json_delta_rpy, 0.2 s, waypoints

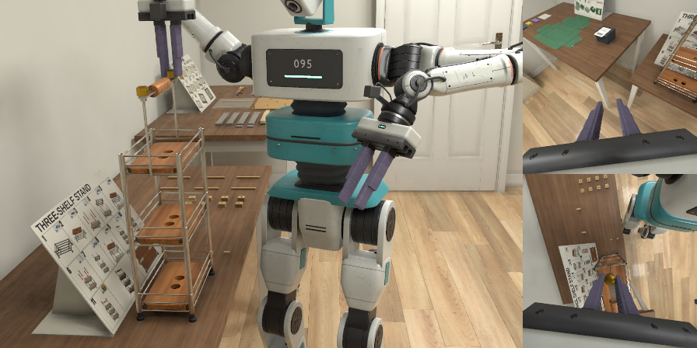R 337 -262 542, 0 0 -100, -3 100 0, 25. L 472 233 325, 57 -29 -77, -46 -89 0, 32. Base. Camera 1500 557 729, -85 -43 -31, -44 90 -4

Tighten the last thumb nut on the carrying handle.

{"right": {"position": {"x": -0.4, "y": 0.7, "z": -0.2}, "rotation": {"roll": 0.0, "pitch": 0.0, "yaw": -18.8}, "grip": 0.17}, "left": {"position": {"x": 0.0, "y": -0.1, "z": 0.0}, "rotation": {"roll": -0.2, "pitch": -0.1, "yaw": -0.9}}}
